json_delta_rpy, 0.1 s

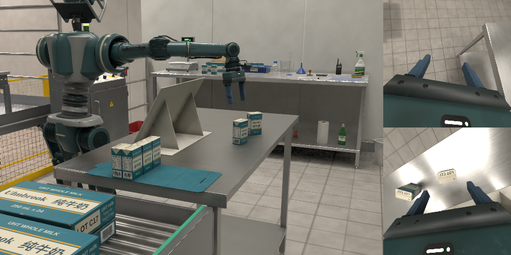R 203 -765 192, -1 -18 -98, -100 7 0, 92. L 488 169 230, 63 -11 -77, -17 -99 0, 78. Base. Camera -1343 -1552 471, 81 54 -23, 55 -84 0

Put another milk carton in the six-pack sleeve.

{"right": {"position": {"x": -0.5, "y": -2.6, "z": -10.4}, "rotation": {"roll": 0.0, "pitch": 0.0, "yaw": -0.2}}}
